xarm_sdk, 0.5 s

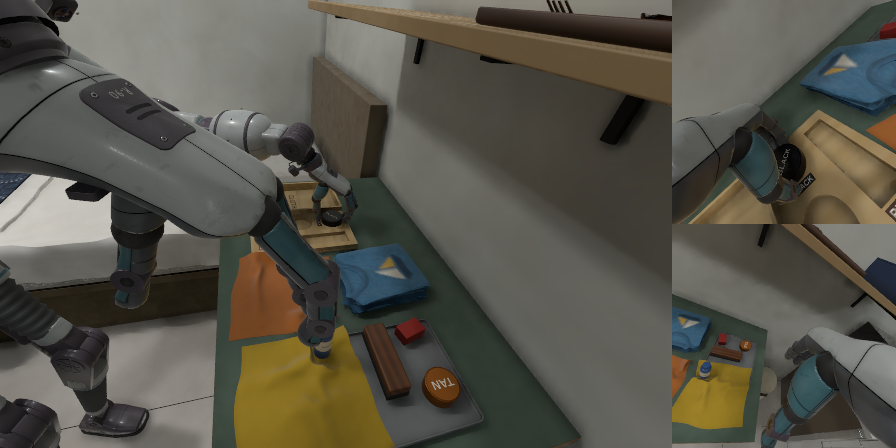R 665 -196 394, 0 0 -100, 100 0 0, 119, tips 21 -14 152, 30 130 154, 6 130 155. L 733 447 41, 0 0 -100, -100 -7 0, 61, tips 22 -15 153, 33 -97 154, 9 -96 154. Base. Camera 748 -351 590, 0 81 -59, 99 6 8
right.set_servo_cartesian([665.2, -196.2, 393.7, 179.9, 0.2, 90.0])
right.set_gripper_position(850)
right.move_thumb(21.3, -13.5, 151.9)
right.move_index(29.9, 129.6, 153.6)
right.move_middle(5.7, 130.3, 154.5)
left.set_servo_cartesian([733.1, 447.5, 40.9, 180.0, 0.3, -85.7])
left.set_gripper_position(434)
left.move_thumb(22.0, -15.2, 153.3)
left.move_index(33.5, -96.9, 154.3)
left.move_middle(9.2, -96.0, 154.3)
base.move(0.0, 0.0, 0.0)

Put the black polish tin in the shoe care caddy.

right.set_servo_cartesian([665.4, -195.6, 394.2, 179.9, 0.2, 90.0])
right.move_thumb(21.3, -13.4, 152.0)
right.move_index(30.0, 129.5, 153.6)
left.set_servo_cartesian([735.7, 440.7, 76.8, 179.8, 0.4, -85.5])
left.set_gripper_position(567)
left.move_thumb(21.9, -7.4, 153.3)
left.move_index(33.5, -107.0, 154.3)
left.move_middle(9.2, -106.9, 154.3)
base.move(0.2, -0.1, 0.0)
